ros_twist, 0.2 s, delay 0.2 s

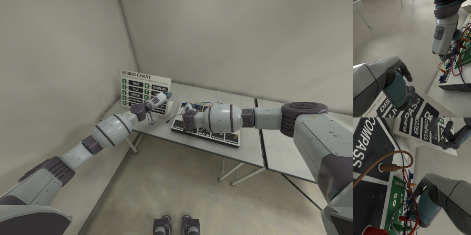R 736 -151 79, 47 -66 -59, 85 53 8, 0, tips 24 43 133, 27 68 136, 9 56 78. L 791 73 153, 76 -30 -58, -28 65 -70, 6, tips 24 -39 133, 27 -77 135, 9 -54 93. Base. Head 0 51. Camera 132 0 741, 63 0 -78, 0 -100 0

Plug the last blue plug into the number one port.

right_twist: {linear: {x: -0.014, y: 0.016, z: -0.007}, angular: {x: 0.00, y: 0.00, z: 0.00}}
right_gripper: {position: 0.000}
right_thumb: {thumb_x: 0.000, thumb_y: 0.000, thumb_z: 0.000}
right_index: {index_x: 0.000, index_y: 0.000, index_z: 0.000}
right_middle: {middle_x: 0.000, middle_y: 0.000, middle_z: 0.000}
left_twist: {linear: {x: 0.000, y: 0.000, z: 0.000}, angular: {x: 0.00, y: 0.00, z: 0.00}}
left_gripper: {position: 0.006}
left_thumb: {thumb_x: 0.000, thumb_y: 0.000, thumb_z: 0.000}
left_index: {index_x: 0.000, index_y: 0.000, index_z: 0.000}
left_middle: {middle_x: 0.000, middle_y: 0.000, middle_z: 0.000}
cmd_vel: {linear: {x: 0.000, y: 0.000}, angular: {z: 0.00}}
head: {pan: 0.00, tilt: 0.00}
